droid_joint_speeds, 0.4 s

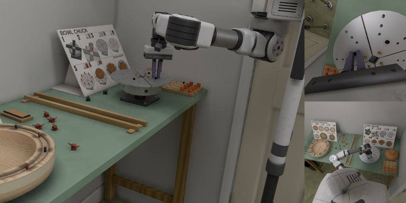R joints -61 97 88 123 -97 -88 -7, 648 -3 122, 1 0 -100, 81 59 0, 9. Torso joints 668. Base. Camera 92 1239 468, 39 -86 -32, -90 -44 8

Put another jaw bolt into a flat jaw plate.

[0.00, -0.08, -0.05, -0.01, 0.02, -0.08, 2.24, 1.00, -0.005, 0.000, 0.000, 0.000]
